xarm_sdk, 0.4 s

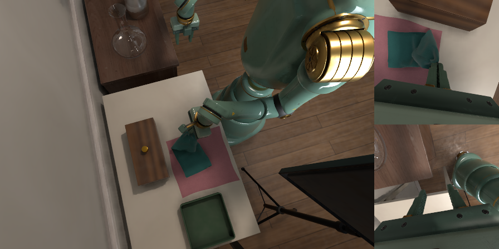R 388 -113 960, 6 2 -100, -95 -32 -6, 50. L 340 307 938, 30 6 -95, 31 -95 4, 3. Base. Camera 351 517 1738, 1 -28 -96, -100 -4 0
right.set_servo_cartesian([387.8, -112.9, 960.3, -176.5, 0.0, -71.5])
right.set_gripper_position(389)
left.set_servo_cartesian([339.6, 307.1, 937.7, 177.7, -17.4, 19.0])
left.set_gripper_position(21)
base.move(0.0, 0.0, 0.0)

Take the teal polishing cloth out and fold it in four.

right.set_servo_cartesian([387.8, -112.8, 960.1, -176.5, 0.0, -71.5])
left.set_servo_cartesian([361.7, 238.2, 926.8, 174.7, -16.4, 19.7])
left.set_gripper_position(42)
base.move(0.0, 0.2, 0.0)
